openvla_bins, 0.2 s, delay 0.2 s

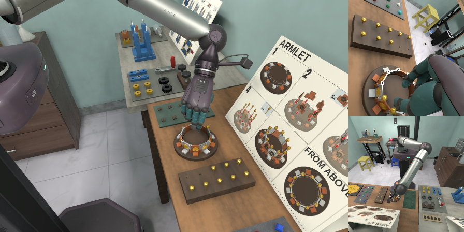R 76 21 677, -3 74 67, -31 63 -71, 11, tips 17 28 125, 16 65 125, 6 43 74, -10 40 66, -22 39 60. Base. Camera 525, -7 -76 -64

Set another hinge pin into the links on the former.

134 153 102 125 98 104 26 128 128 128 128 128 128 128 128 128 128 128 128 128 128 128 128 128 128
